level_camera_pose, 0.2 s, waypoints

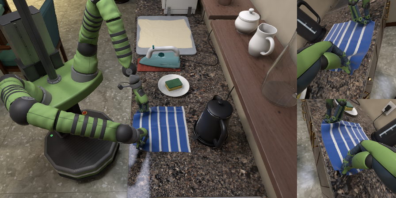R -43 975 533, -5 100 -6, 70 8 71, 0, tips 14 35 146, 23 48 143, 6 49 143. L -41 975 768, -6 100 6, -71 -9 70, 0, tips 14 -40 145, 23 -45 142, 6 -48 143. Camera 991, 1 76 65, 100 -1 0
R489744383495600494570508571000t500500500i500500500m500500500 L490744442494600506429491570000t500500500i500500500m500500500

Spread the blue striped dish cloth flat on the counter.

R490741383495600495570507571000t502515499i498493497m500498499 L490741442494600505429492570000t502486498i498507497m500504498
